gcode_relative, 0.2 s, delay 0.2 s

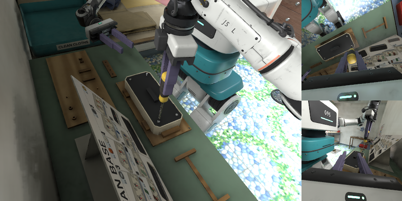R 352 -123 145, -25 97 -7, 97 25 0, 44. L 395 183 216, 1 0 -100, 38 93 0, 29. Base. Camera 672 467 583, -42 -52 -74, -83 55 9

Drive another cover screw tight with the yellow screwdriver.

T1 G91 G1 X0.0 Y0.0 Z0.0 A0.0 B0.0 C0.0 S43.8
T2 G91 G1 X0.1 Y-0.1 Z0.3 A0.1 B0.0 C14.0 S0.3
